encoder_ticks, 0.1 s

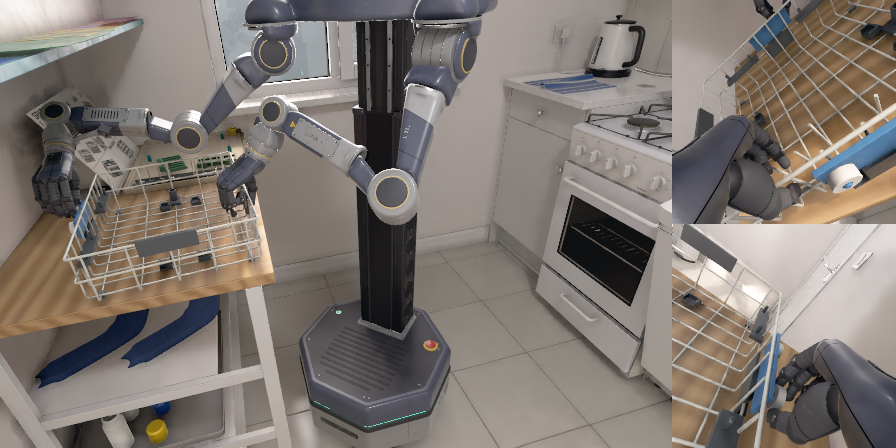R joints 53 57 -7 42 58 -98 -83, 524 -498 916, 16 20 -97, 71 66 25, 18, tips 15 29 125, 21 66 126, 4 59 124, -12 57 122, -27 59 109. L joints -9 43 -71 102 15 -87 48, 331 -163 897, 0 0 -100, -76 65 0, 9, tips 15 -30 124, 15 -64 125, 6 -43 75, -10 -40 66, -21 -39 59. Torso joints 583. Base. Camera 924 474 1328, -73 -47 -50, -51 86 -6
2652,2698,1972,2523,2708,932,1103,18,15,29,125,21,66,126,4,59,124,-12,57,122,-27,59,109,1943,2539,1245,3205,2220,1054,2593,9,15,-30,124,15,-64,125,6,-43,75,-10,-40,66,-21,-39,59,583,0,0,2048

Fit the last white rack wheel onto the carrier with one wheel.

2652,2697,1972,2523,2708,932,1104,5,16,33,124,20,59,124,4,61,124,-12,57,122,-27,59,109,1941,2541,1247,3203,2224,1052,2593,8,15,-31,123,15,-64,125,6,-44,75,-10,-41,66,-21,-39,59,583,0,0,2048
